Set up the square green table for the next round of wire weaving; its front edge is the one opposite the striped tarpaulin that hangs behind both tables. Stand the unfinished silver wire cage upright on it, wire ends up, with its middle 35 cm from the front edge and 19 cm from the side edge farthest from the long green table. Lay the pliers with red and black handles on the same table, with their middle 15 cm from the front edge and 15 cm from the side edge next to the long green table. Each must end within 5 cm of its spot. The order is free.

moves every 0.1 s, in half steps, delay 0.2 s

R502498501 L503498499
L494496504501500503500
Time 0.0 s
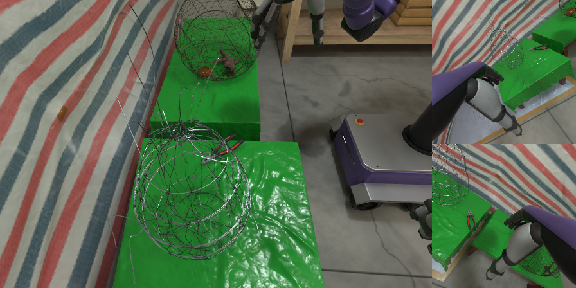C550 R557599447500600500400500507168t526482716i537682718m507683719r478684713l451681680e648611505 L612600290500600500600500493168t526518716i537318718m507317719r478316713l451319680e740591247

L481494509501500509500
L463490515500500515500
L449488522502500520500
L441488525502500525500
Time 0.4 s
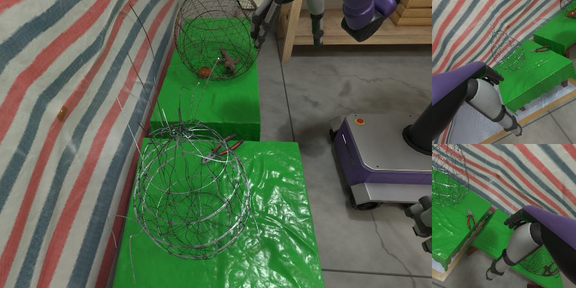C550 R557599447500600500400500507168t526482716i537682718m507683719r478684713l451681680e648611505 L608599291496600500600504493168t526519716i537318718m507317719r478316713l451319680e740591248

L439488526502500527500
L438486528503500528500
L438488528503502528500
L438488528503502529500
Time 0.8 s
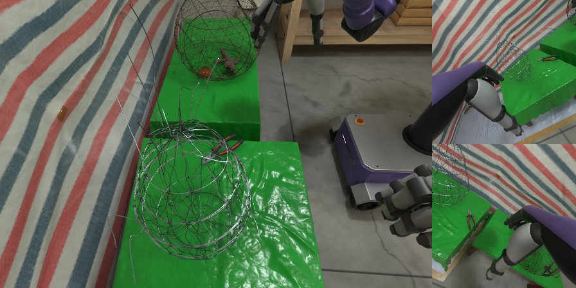C550 R557599447500600500400500508168t526482716i537682718m507683719r478684713l451681680e648611505 L596597296484599500598516493168t526519716i537318718m507317719r478316713l451319680e736593248

L439488526504500530500
L439488526504500530500
L438488528504500530500
L438488528504500530500
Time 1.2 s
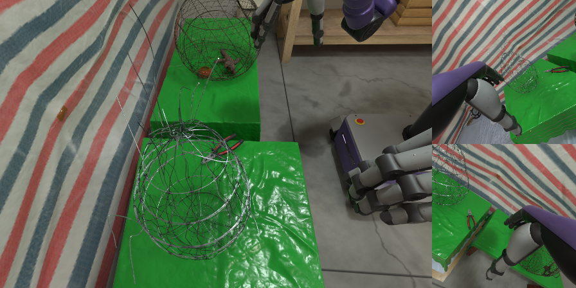C550 R557599447500600500400500508168t526482716i537682718m507683719r478684713l451681680e648611505 L579594303466594502594534493168t526519716i537318718m507317719r478316713l451319680e732597250

L438488528504502530500
L446490525503502528500
L459494519503500523500
L479494513502500516500
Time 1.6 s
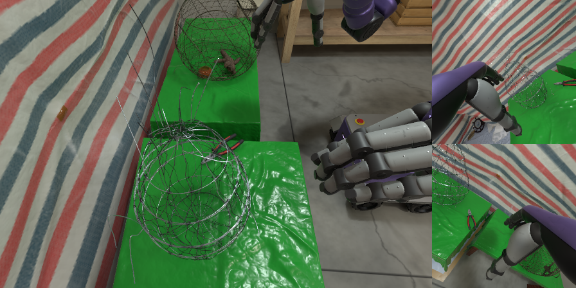C550 R557599447500600500400500508168t526482716i537682718m507683719r478684713l451681680e648611505 L563592309450587503586550493168t526519716i537318718m507317719r478316713l451319680e726604255

hold
L502496501
hold
hold
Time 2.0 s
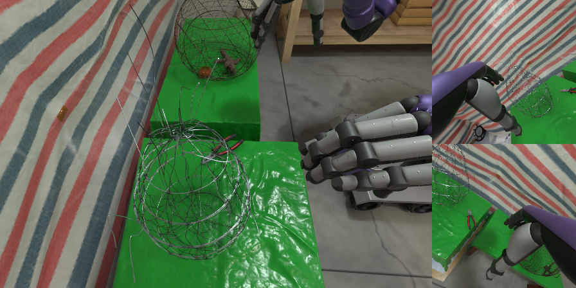C550 R557599447500600500400500507168t526482716i537682718m507683719r478684713l451681680e648611505 L559591311444583503582556493168t526519716i537318718m507317719r478316713l451319680e724610260

Lt500501500i500498500
Lt500507497i500489495m500495497r500498499l500499500
Lt500516493i500482490m500488492r500491494l500495497
Lt508519490i500483488m500481488r500482488l500486491
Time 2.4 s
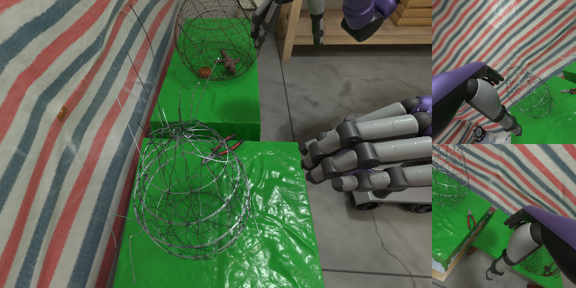C550 R557599447500600500400500507168t526482716i537682718m507683719r478684713l451681680e648611505 L558591311443582504582557493168t526519716i537318718m507317719r478316713l451319680e725610260

Lt503516490i500486488m500489490r501487490l500480485
Lt497510492i500492492m500489491r500486489l501486489
Lt491505495i500495495m500493494r500491493
Lt497503497l499494495
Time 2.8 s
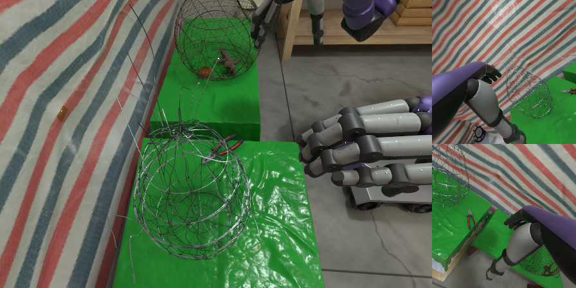C550 R557599447500600500400500507168t526482716i537682718m507683719r478684713l451681680e648611505 L558591311443582504582557493168t531539705i537297704m507300707r479300701l451304669e725611261

hold
L497498501504498502500m500499500l499494495
L492498503509494504500
L486496507513490506500l500499499
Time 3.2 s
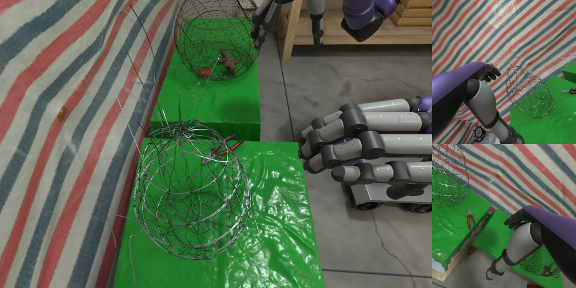C550 R557599447500600500400500507168t526482716i537682718m507683719r478684713l451681680e648611505 L558591311443582504582557494168t526543701i537294701m507293702r478292695l451298664e725610260

L478496510516484509500
L473496512519482511500
L472496514521482511500
L474494515519482512500
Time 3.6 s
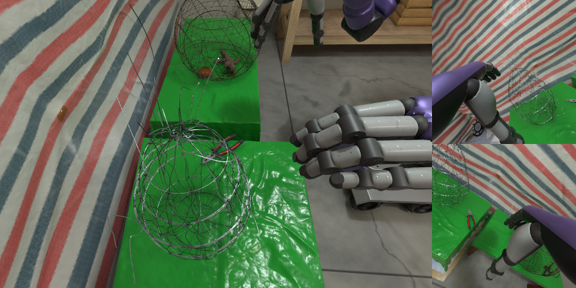C550 R557599447500600500400500508168t526482716i537682718m507683719r478684713l451681680e648611505 L554591313439579507579561508168t526543701i537294701m507293702r478292695l451296662e722619269

L474496515519482512500
L474496515519482511500
L472498514519482511500
L472496514519482511500
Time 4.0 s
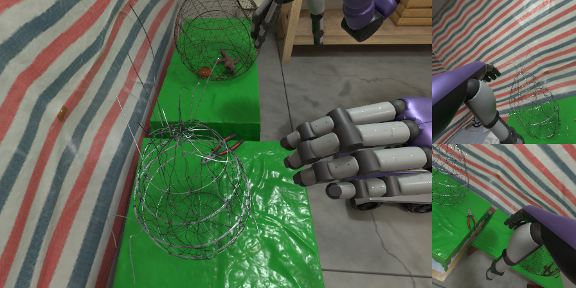C550 R557599447500600500400500508168t526482716i537682718m507683719r478684713l451681680e648611505 L547589316432572511572564529168t526543701i537294701m507293702r478292695l451296662e715633287

L471496516519482511500
L474496515518482510500
L473498517518482510500e460528609
L473498517519482511500e462520597
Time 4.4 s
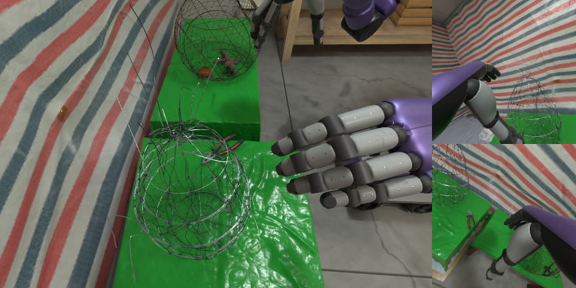C550 R557599447500600500400500508168t526482716i537682718m507683719r478684713l451681680e648611505 L540588319425565512562562548168t526543701i537294701m507293702r478292695l451296662e707644310

L471498516519482511500e464512578
L471498516519482511500e465506561
L474496515519482511500e465502555
L473498517520482509500e465500550
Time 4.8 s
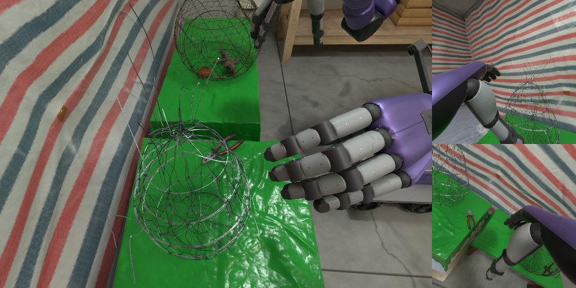C550 R557599447500600500400500508168t526482716i537682718m507683719r478684713l451681680e648611505 L533587323419557510549558565168t526543701i537294701m507293702r478292695l451296662e701649330

L471496516520484509500e460496546
L470496515518484508500e459494543
L471496518518484508500e457492538
L471496518518482508500e457490534
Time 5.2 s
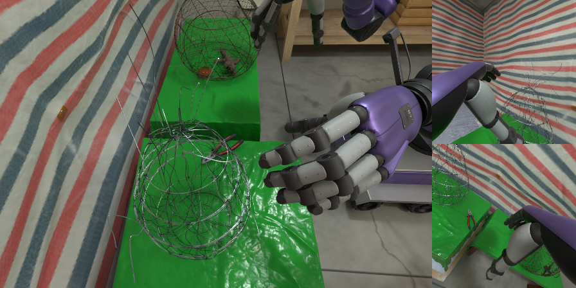C550 R557599447500600500400500508168t526482716i537682718m507683719r478684713l451681680e648611505 L527587326414550507535549580168t526543701i537294701m507293702r478292695l451296662e695649342

L471496518520484509500e454490530
L471496518520484509500e454488526
L470498515520484509500e453486519
L471496518518484508500e451482514
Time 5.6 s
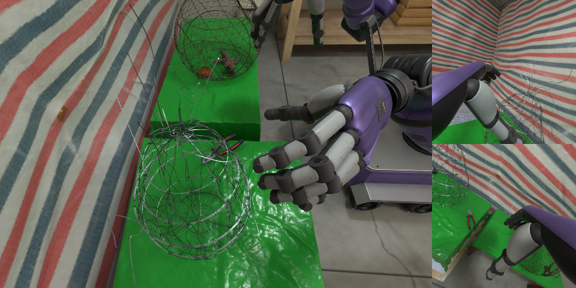C550 R557599447500600500400500508168t526482716i537682718m507683719r478684713l451681680e648611505 L520586329410543502520538591168t526543701i537294701m507293702r478292695l451296662e688648352

L471496518518486508500e448480510
L474496515517488507500e452480505
L480496511514492504500e461484500
L489496506508496501500e471488496
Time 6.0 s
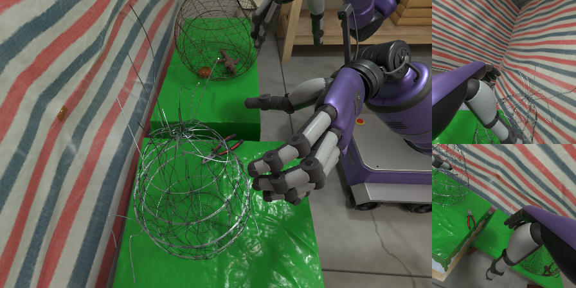C550 R557599447500600500400500508168t526482716i537682718m507683719r478684713l451681680e648611505 L513585332407535495504525597168t526543701i537294701m507293702r478292695l451296662e679645357

hold
L502498501500502500500
L503496499
hold
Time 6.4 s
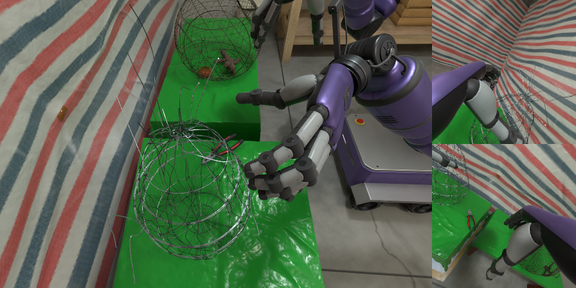C550 R557599447500600500400500508168t526482716i537682718m507683719r478684713l451681680e648611505 L510585333406534493500520598168t526543701i537294701m507293702r478292695l451296662e674643358

hold
hold
hold
hold
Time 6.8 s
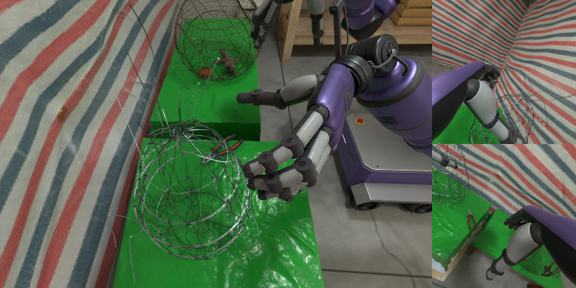C550 R557599447500600500400500507168t526482716i537682718m507683719r478684713l451681680e648611505 L510584333406534494501520598168t526543701i537294701m507293702r478292695l451296662e675643357

hold
L496500500e486494487
L487502499e480490472
L477506497e471486455
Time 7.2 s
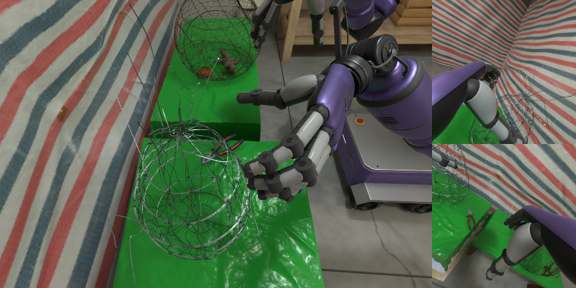C550 R557599447500600500400500507168t526482716i537682718m507683719r478684713l451681680e648611505 L510584333406534494501520598168t526543701i537294701m507293702r478292695l451296662e675643357

L471508501e467482445
L468510497e464480441
L468510497e463476438
L468508497e463474438
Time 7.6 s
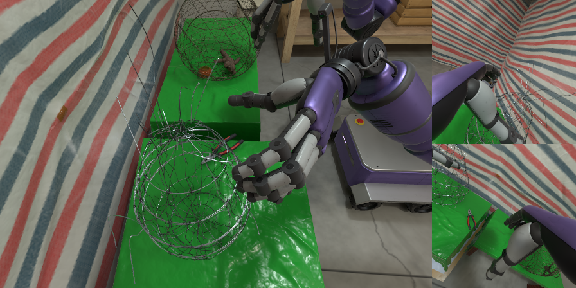C550 R557599447500600500400500508168t526482716i537682718m507683719r478684713l451681680e648611505 L505586333406534493500520598168t526543701i537294701m507293702r478292695l451296662e671641349

L470508498e465472444
L477506499e471476455
L484504497e477480468
Le486488483
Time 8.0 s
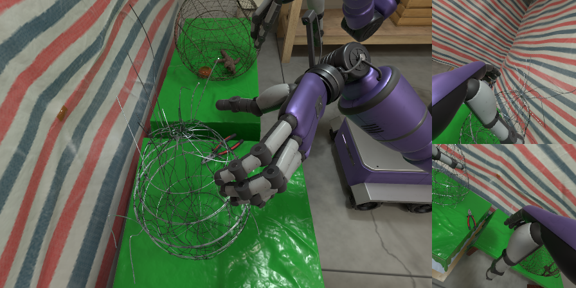C550 R557599447500600500400500508168t526482716i537682718m507683719r478684713l451681680e648611505 L498589333406533492499520598168t526543701i537294701m507293702r478292695l451296662e664636337

hold
hold
hold
hold
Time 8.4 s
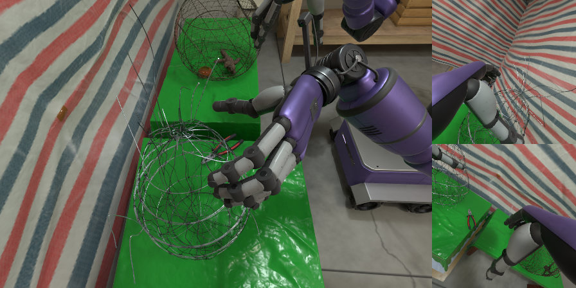C550 R557599447500600500400500507168t526482716i537682718m507683719r478684713l451681680e648611505 L496589332406534494500520598168t526543701i537294701m507293702r478292695l451296662e662634332

L502498501
hold
L504496502
hold
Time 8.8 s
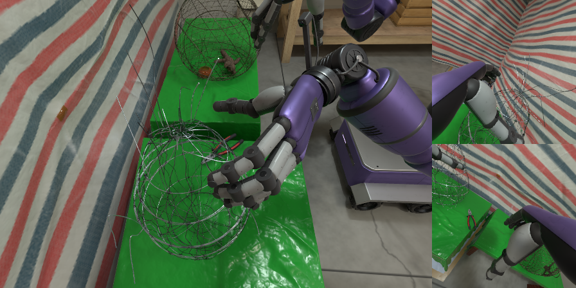C550 R557599447500600500400500507168t526482716i537682718m507683719r478684713l451681680e648611505 L496590332406534494501520598168t526543701i537294701m507293702r478292695l451296662e662634332

hold
hold
L499500497
L496502498500502504500
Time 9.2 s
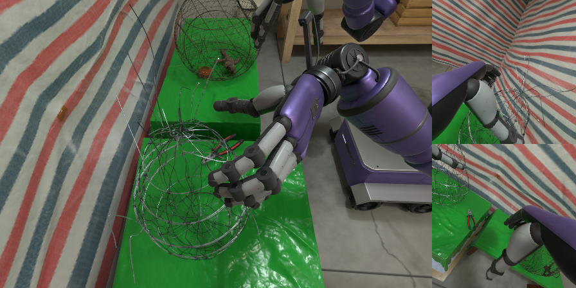C550 R557599447500600500400500507168t526482716i537682718m507683719r478684713l451681680e648611505 L496589333406534494501520598168t526543701i537294701m507293702r478292695l451296662e662634332

L493506497501502507500
L491510496501502509500
L488508497501504509500
L488510497501504509500
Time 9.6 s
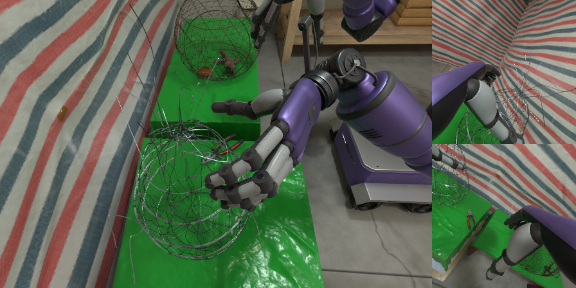C550 R557599447500600500400500507168t526482716i537682718m507683719r478684713l451681680e648611505 L495590332405532495501519598168t526543701i537294701m507293702r478292695l451296662e663635332

L490508498501504509500
L489508500501504509500
L488510497501502509500
L488510497501502509500
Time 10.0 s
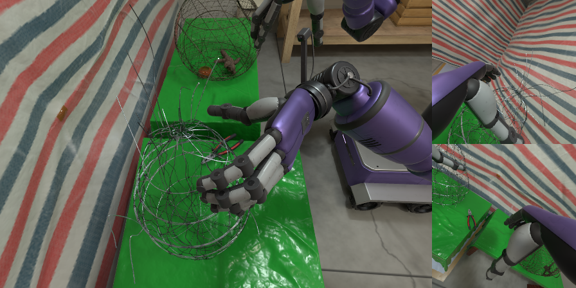C550 R557599447500600500400500507168t526482716i537682718m507683719r478684713l451681680e648611505 L491592332403525498503519598168t526543701i537294701m507293702r478292695l451296662e665635330

L488508497501504509500
L488508497501504509500e493494495
L488506497501502507500e488492497
L488504497500502504500
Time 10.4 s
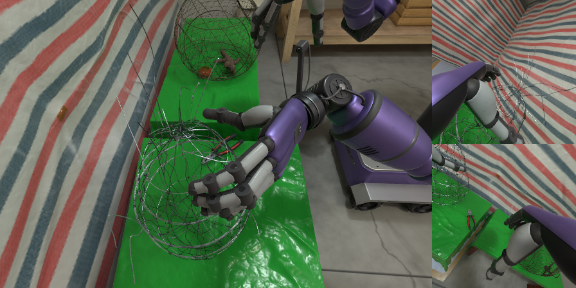C550 R557599447500600500400500507168t526482716i537682718m507683719r478684713l451681680e648611505 L488594331402519500504519598168t526543701i537294701m507293702r478292695l451296662e666636329

L486500496500502504500
L486502496
L486504496501502503500
L486504498500502504500
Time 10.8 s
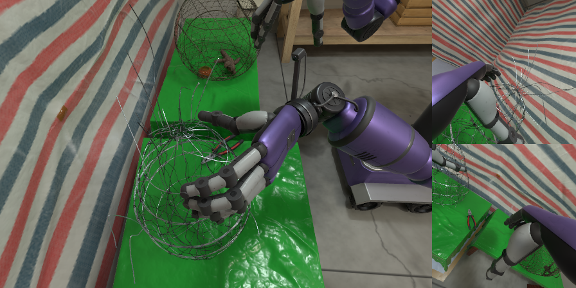C550 R557599447500600500400500507168t526482716i537682718m507683719r478684713l451681680e648611505 L484595331401515502505519598168t526543701i537294701m507293702r478292695l451296662e666635327

L486504496i500500501
L487504499501502503500
L492500499501502503500
L494500498499500502500
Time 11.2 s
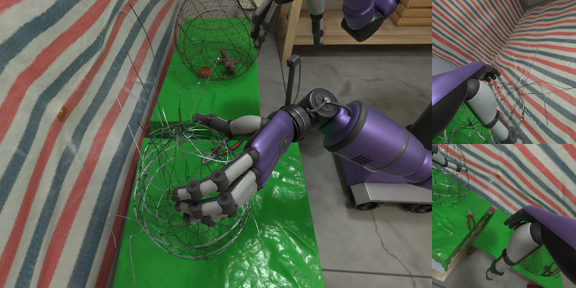C550 R557599447500600500400500508168t526482716i537682718m507683719r478684713l451681680e648611505 L481597330401512503506519598168t526543701i537293701m507293702r478292695l451296662e665634327

hold
hold
hold
hold
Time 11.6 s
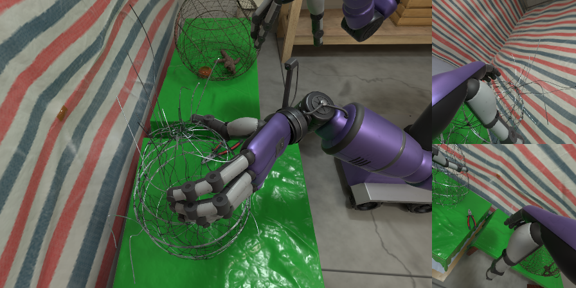C550 R557599447500600500400500508168t526482716i537682718m507683719r478684713l451681680e648611505 L479597330401511504506519598168t526543701i537294702m507293702r478292695l451296662e664634327

Lt500495502i500505504m500504504r500504504l500505504
Lt500489507i500513510m500512510r500512510l500513511
Lt500488508i500513510m500513510r500512510
Lt500491506i500513509m500513509r500513509l500510508
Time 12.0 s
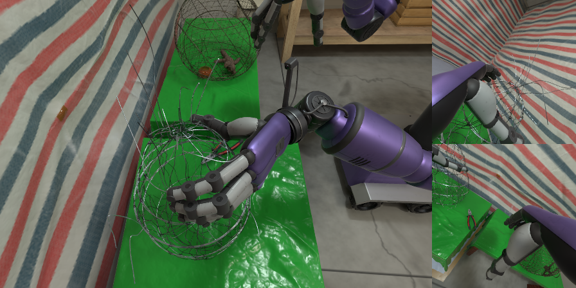C550 R557599447500600500400500507168t526482716i537682718m507683719r478684713l451681680e648611505 L479597330401511504506519598168t526543701i537294702m507293703r478293696l451297663e664634327

Lt500500501i500513508m500513508r500513508l500501500
L501498498t500510493i500513507m500512506r500513507
Li500514504m500513503r500512504
Li500513502m500512501r500512501l499495497
